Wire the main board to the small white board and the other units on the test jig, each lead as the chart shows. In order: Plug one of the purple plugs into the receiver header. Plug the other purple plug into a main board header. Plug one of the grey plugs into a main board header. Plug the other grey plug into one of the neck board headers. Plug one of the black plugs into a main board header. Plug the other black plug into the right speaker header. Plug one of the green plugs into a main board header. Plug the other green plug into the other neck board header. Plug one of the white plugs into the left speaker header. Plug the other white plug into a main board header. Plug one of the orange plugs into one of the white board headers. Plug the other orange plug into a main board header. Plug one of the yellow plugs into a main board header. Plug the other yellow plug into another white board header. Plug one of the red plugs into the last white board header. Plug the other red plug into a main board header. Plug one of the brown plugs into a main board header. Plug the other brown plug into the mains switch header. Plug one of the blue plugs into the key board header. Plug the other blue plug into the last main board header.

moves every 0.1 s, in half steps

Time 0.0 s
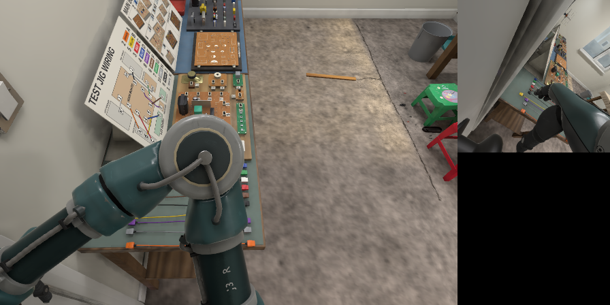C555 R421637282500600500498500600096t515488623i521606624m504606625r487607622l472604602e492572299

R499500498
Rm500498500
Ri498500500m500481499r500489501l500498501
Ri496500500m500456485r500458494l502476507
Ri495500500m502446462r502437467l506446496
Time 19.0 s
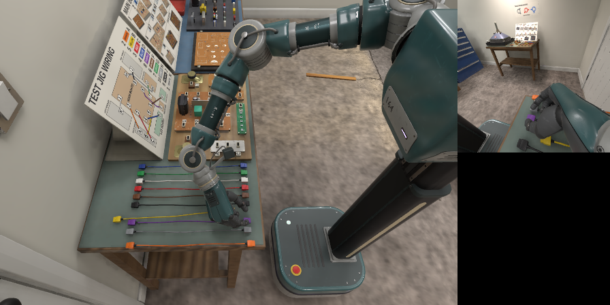C555 R514684324565576501502499400012t515528624i516565625m506544574r490540566l479539560e517604404

hold
R502504499i499500500
R503510498
R503514498t500501500i500499500
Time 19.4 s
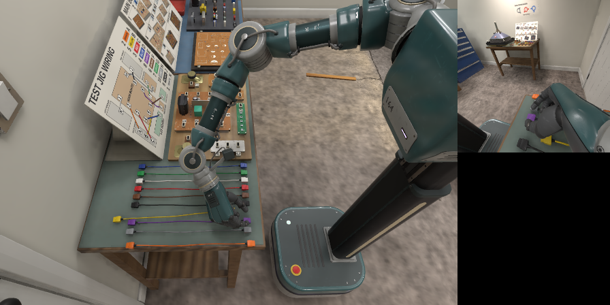C555 R514685324566575501502500400012t515528625i515566626m506544575r490540567l478539560e517605403

R502516499l500500499
R502516499t500501500i500499500
R502514499
R502510499
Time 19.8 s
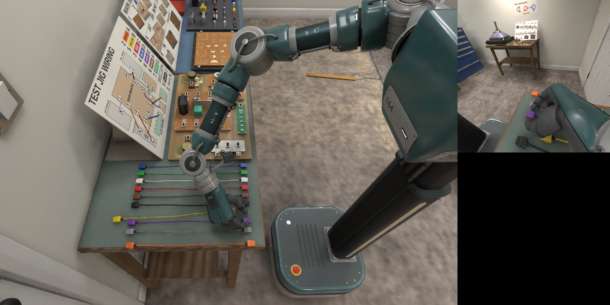C555 R514689324566575501502500400011t515529625i515565626m506544574r490540567l478539559e518607402

hold
hold
R502500499
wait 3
R502500496
hold
hold
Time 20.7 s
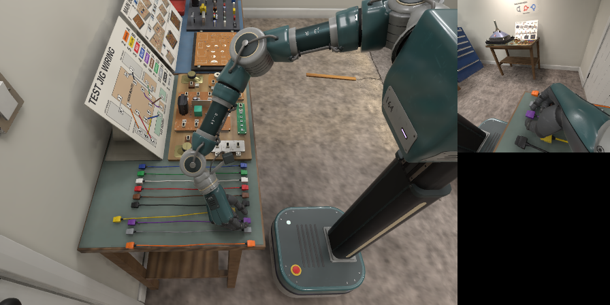C555 R514689324566575501502500400010t515529625i515564625m506544574r490540567l478539559e518608402

R503498498
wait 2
R502500499
hold
R502502499
R502502499
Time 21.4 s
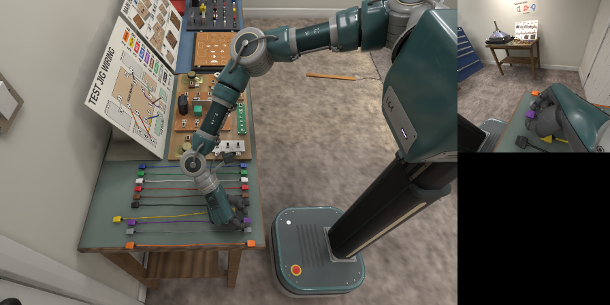C555 R514689324566575501502500400010t515529625i515564625m506544574r490540567l478539559e518608402

R503502501
R503504501501502502500
R503506501
hold
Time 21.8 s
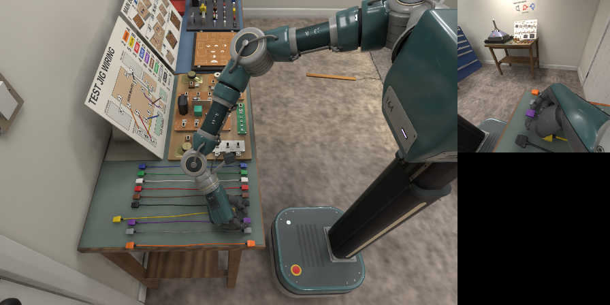C555 R514690325565576501501500400011t515529625i515565626m506544574r490540567l478539559e518608402

R502502499
R502502499
R502504499
hold
R502500499
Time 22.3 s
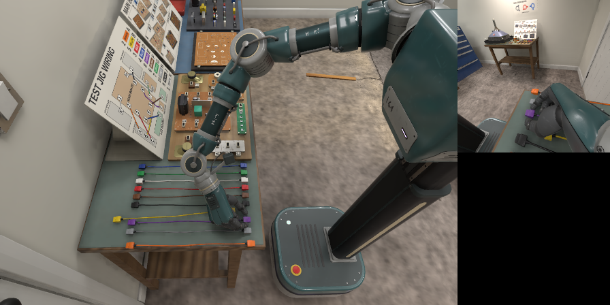C555 R514690325565576501501500400010t515529625i515564626m506544574r490540567l478539559e518608402

R503500498
Rt499500500
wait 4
R503502498
hold
hold
Rt499501500
hold
hold
Rt499506500i500495500
hold
Rt500507500i501494500
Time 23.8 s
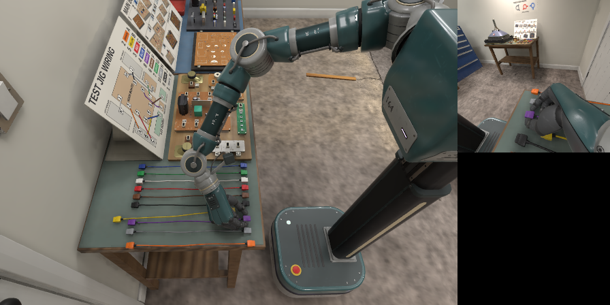C555 R514690325565576501501500400007t516530625i515561626m506544574r490540567l478539559e518608402

Rt500508499i501494500
Rt499505498i500498499r500500499
Rt499510497i501492497m500500499r500500498l501500499
Rt500517494i502486494m500500497r500500497l501500497
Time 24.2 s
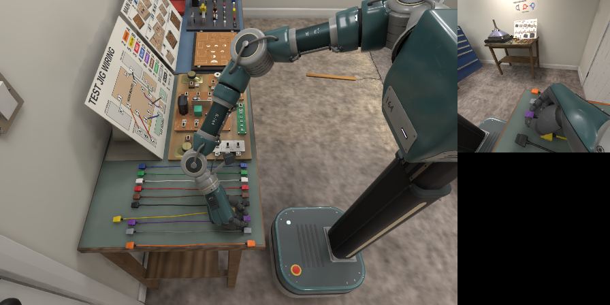C555 R514690325565576501501500400004t516532625i516559625m506544574r490540565l479539559e518608402

R502498496t500520493i503482493r500500497
R501492497i503483494m500500497r500500497l501500497
R499486498t500516495i502486495m500500497r500500497
R499482498t501511497i502490497m500500497r500500497l501501498
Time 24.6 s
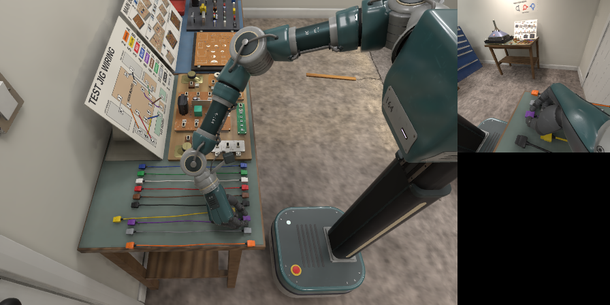C555 R514689324565576501501500400003t515533625i516559626m506544570r490540561l479539555e518607402

R500482500t501508498i501492498m500500497r500500497l500500498
R500484500i501492497m500500497l500500498
R502490499i501491497m500500497r500501498l500501498
Rm500500497r500501498
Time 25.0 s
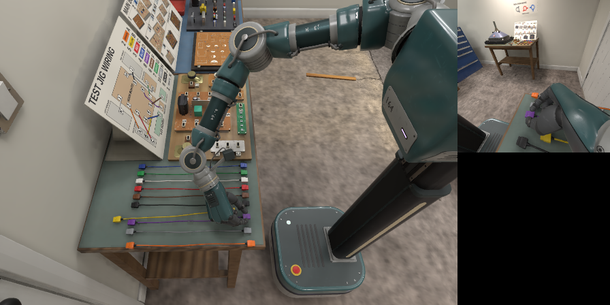C555 R514686325565576501501500400004t515533625i516559625m507544567r490540559l479540553e517605404

R502498499
Rt501510497m500501498r500501499l500501499
hold
hold
R505500497r499501499
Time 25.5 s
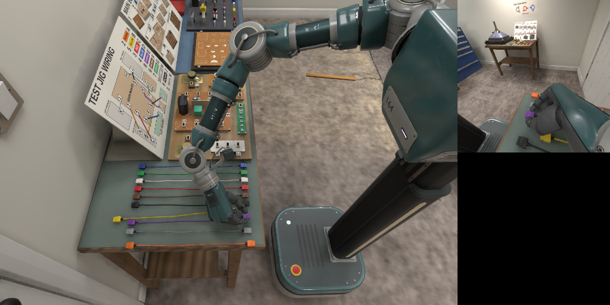C555 R514686325565576501501500400004t515533625i516559626m507545564r490541557l479542552e517605404

R510500497
R515500498499500503500
R518500499500500504500
R522500499501500506500
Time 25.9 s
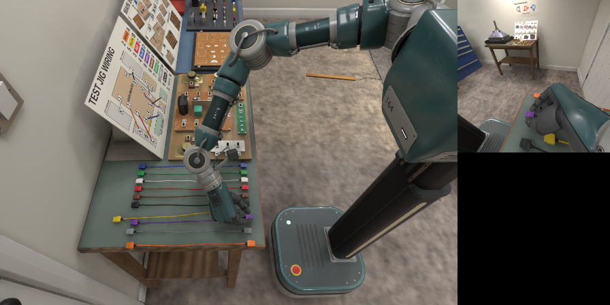C555 R516686325564577501501500400004t515533625i516559626m507545564r490542557l478542551e517604405

R521502497500500507500
R524502498499500505500
R526502497499500505500
R527502498501500506500t502509498r500501500
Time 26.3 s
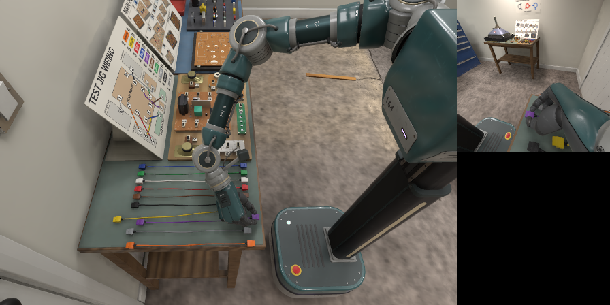C555 R521687324561580500501500400004t515533625i516559626m507545564r490542557l478542551e518603408

R527502498501500506500
R525500499500498507500
R525500499499498505500
R524502498499500505500
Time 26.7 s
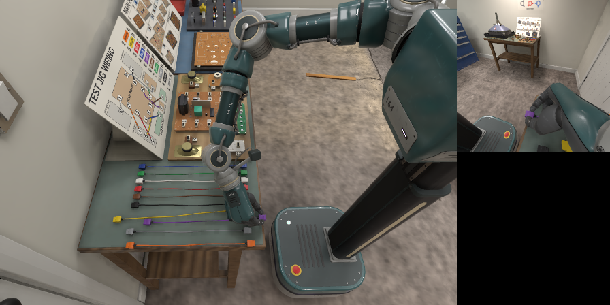C555 R526687324557582501502500400004t516533625i516559625m507545564r490543557l478542551e518601410

R524506498500500507500
R524508498501500509500
R521510497502500511500
R515510498501500509500
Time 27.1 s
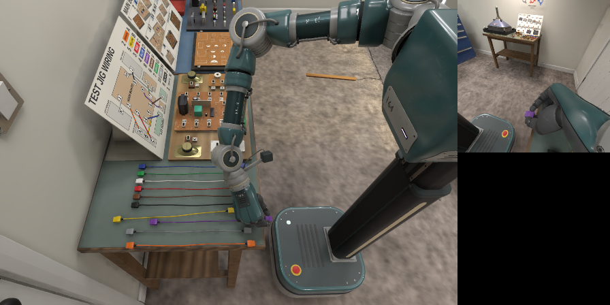C555 R531689324552586501502500400004t516533625i516559625m507545564r490543557l478542551e517600411

R513510499500500507500
R512510500500500507500
R507508500
R506504499
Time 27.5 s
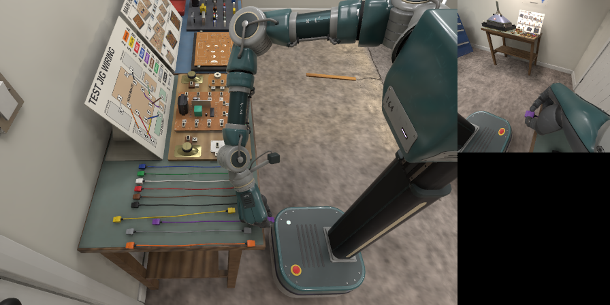C555 R532691324547588501502500400004t516533625i516559625m507545564r490543557l478542551e517599411

R503502498501500502500
hold
hold
hold
Rt500506499i501495499
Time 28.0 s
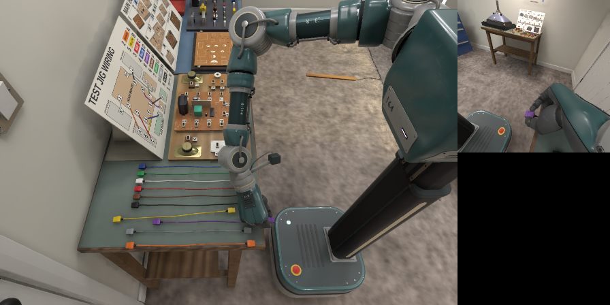C555 R532691324547588501502500400004t516533625i516559626m507545564r490543557l478542551e517599411

Rt500501500i500499500
Rt500499500i500501500
Rt500498500i500501500
Rt500498500i500502500
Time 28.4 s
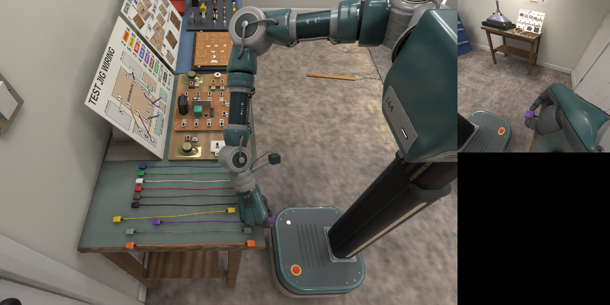C555 R532691324547588501502500400007t516531625i516561626m507545564r490543557l478542551e517599411

Rt500498500i499503500
Rt500494499i499506499m500500502r500500502l500499501
Rt500496499r500500504
Rm500498505r500498506l500498505
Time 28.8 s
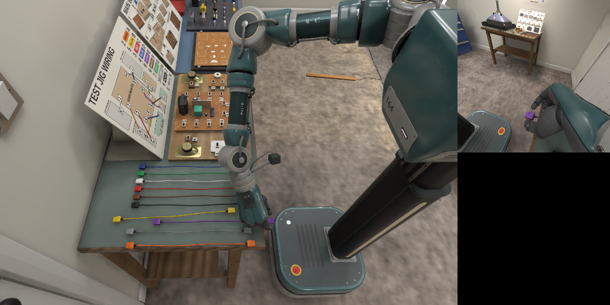C555 R532691324547588501502500400015t516526624i515566625m507545566r490542560l478541553e517599411

Rt499500500m500499504r500499504l500500504
Rl500499503
Rm500499504r500500502l500500502
Rr500500502
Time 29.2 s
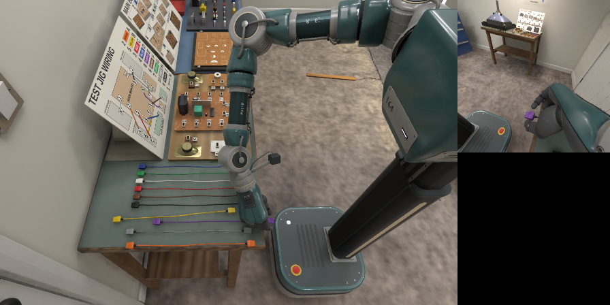C555 R532691324547588501502500400014t515526625i515568625m507543571r490541564l478540557e517599411

Rm499499503l501500502
Rm499501502r500499501
Rr500499501
Rl500500501
Rm500501501r500500501
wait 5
R503502498
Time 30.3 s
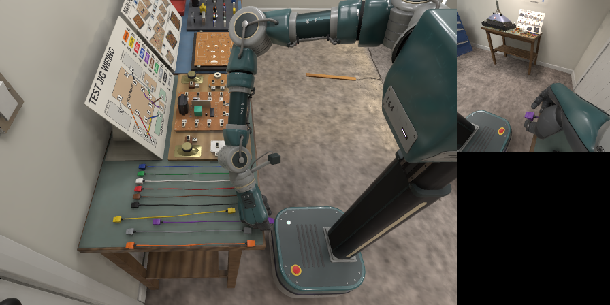C555 R532691324547588501502500400014t515526625i515568625m506544574r490541566l479540559e517599411

R502506496499500503500
R502506496499500505500
R502506496501500506500
R501506497501502506500
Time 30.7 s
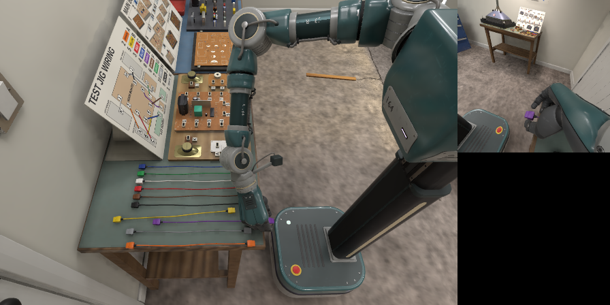C555 R532693324544590501502500400014t515526625i515568625m506544574r490541566l479540559e517599410

R501506497
R502504499499500503500
R503502498
hold
